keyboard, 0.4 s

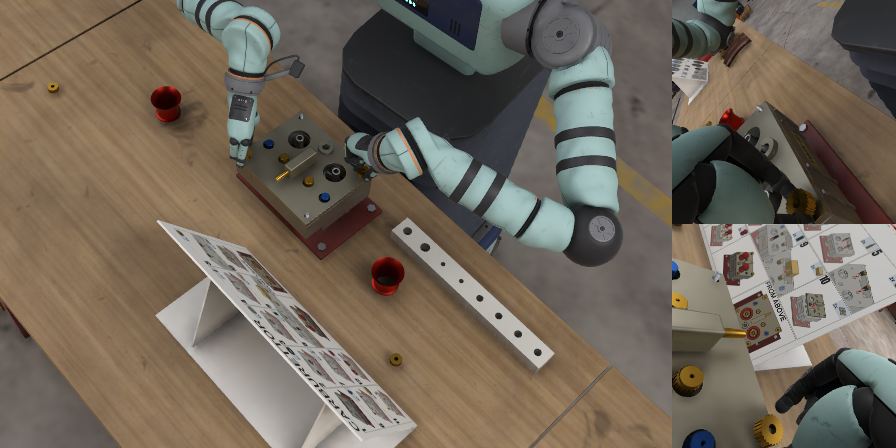R -79 1220 850, 0 100 0, -22 0 -97, 20, tips 12 16 104, 13 62 105, 5 37 62. L 116 1222 822, -1 100 0, 72 0 -70, 6, tips 12 -25 104, 13 -49 105, 6 -38 52. Base. Camera 2143, 5 86 50, 100 -6 0

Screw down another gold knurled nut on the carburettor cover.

L> d1 f1 e1 x6
